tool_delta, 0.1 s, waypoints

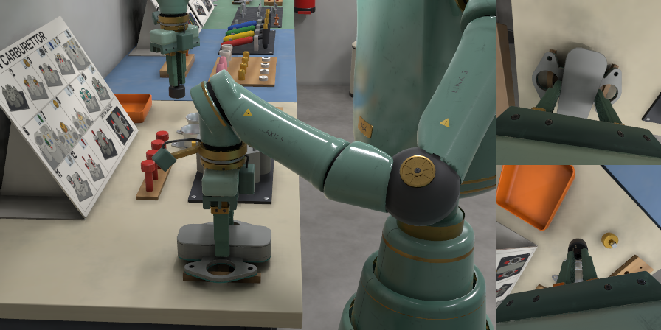R -168 427 1472, 0 100 -1, 69 0 72, 13. L -37 488 846, 0 100 0, 6 0 100, 60. Base. Camera 529, 0 40 92, 100 1 0

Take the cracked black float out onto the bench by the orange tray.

R537523534500501499497 L500500499500500499494 B500500500
